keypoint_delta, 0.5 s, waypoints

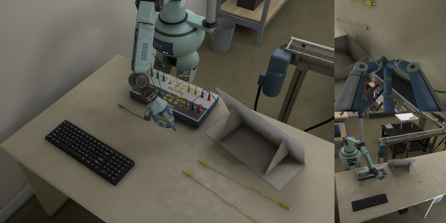R 8 1064 958, 53 81 -26, -45 53 72, 7, tips 0 -18 147, 7 -3 141, -8 -3 141. Base. Camera 1147, 0 71 70, 100 0 0

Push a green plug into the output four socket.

R471442559444546604444518604t500502500i484497489m516499491 B500500500
